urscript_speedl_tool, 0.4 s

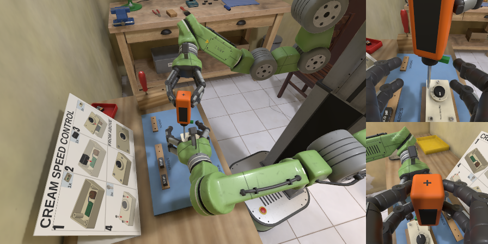R -2 365 389, -9 42 -90, -100 1 10, 35, tips 18 -24 146, 18 27 146, -18 27 146, -18 -24 146. L -1 469 354, -22 34 91, 97 0 24, 74, tips 18 45 146, 18 -45 146, -18 -45 146, -18 45 146. Base. Camera 655, -1 77 64, 100 2 0

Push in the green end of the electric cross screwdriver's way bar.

speedl(in_tool([0.000, 0.000, 0.000, 0.00, 0.00, 0.00]), a=5) # right
rq_move(214) # right
set_thumb([0.000, 0.000, 0.000]) # right
set_index([0.000, 0.000, 0.000]) # right
set_middle([0.000, 0.000, 0.000]) # right
set_ring([0.000, 0.000, 0.000]) # right
speedl(in_tool([0.004, -0.038, 0.023, 0.00, 0.00, 0.00]), a=5) # left
rq_move(104) # left
set_thumb([0.000, 0.000, 0.000]) # left
set_index([0.000, 0.000, 0.000]) # left
set_middle([0.000, 0.000, 0.000]) # left
set_ring([0.000, 0.000, 0.000]) # left
set_base([0.000, 0.000, 0.000])
